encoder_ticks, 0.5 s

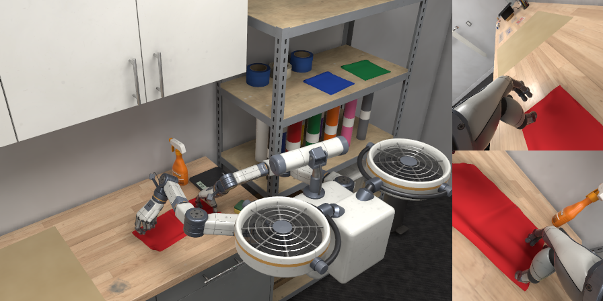R joints 90 -12 -92 71 55 -74 71, 465 194 929, 1 0 -100, 95 30 1, 68, tips 15 5 125, 23 89 126, 7 88 125, -10 40 66, -22 39 59. L joints 111 64 -111 78 64 -98 103, 461 482 981, 1 0 -100, 3 -100 1, 31, tips 15 -24 124, 24 -70 125, 6 -70 125, -10 -40 66, -21 -39 60. Torso joints 531. Camera -921 1076 2326, 68 -48 -55, -58 -81 0
3071,1908,1005,2859,2677,1203,2859,68,15,5,125,23,89,126,7,88,125,-10,40,66,-22,39,59,3313,2771,780,2941,2773,930,3215,31,15,-24,124,24,-70,125,6,-70,125,-10,-40,66,-21,-39,60,531

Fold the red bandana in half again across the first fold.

3066,1908,1001,2859,2673,1205,2862,74,15,2,125,23,91,126,7,91,125,-10,40,66,-21,39,59,3313,2770,780,2940,2773,930,3215,31,15,-24,124,24,-70,125,6,-70,125,-10,-40,66,-21,-39,59,531
